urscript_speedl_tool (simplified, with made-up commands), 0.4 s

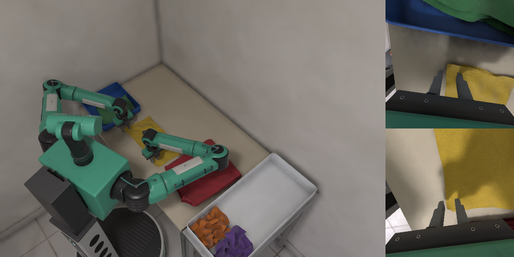R -216 1506 954, 1 100 0, 77 -1 64, 23. L -404 1513 1176, 1 100 0, 77 -1 64, 29. Base. Camera 1543, 0 79 61, 100 0 0

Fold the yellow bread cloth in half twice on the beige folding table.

right: speedl(in_tool([0.001, -0.012, 0.040, -0.03, 0.00, 0.00]), a=5)
right: rq_move(201)
left: speedl(in_tool([0.007, -0.001, 0.028, -0.04, -0.01, 0.00]), a=5)
left: rq_move(199)
set_base([0.000, 0.000, 0.000])
